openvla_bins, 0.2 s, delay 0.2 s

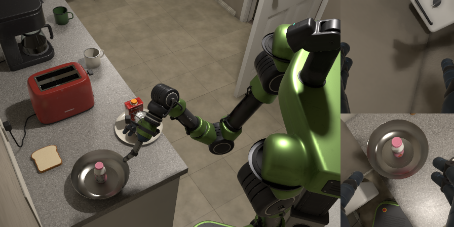R -154 113 1300, -62 53 58, -2 -75 66, 100, tips 0 -59 145, 12 58 147, -12 58 147. L -30 632 1183, -45 76 47, 88 46 10, 126, tips 0 75 145, 12 -74 147, -12 -74 147. Camera 2216, 6 -66 -75

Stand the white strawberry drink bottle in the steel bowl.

done
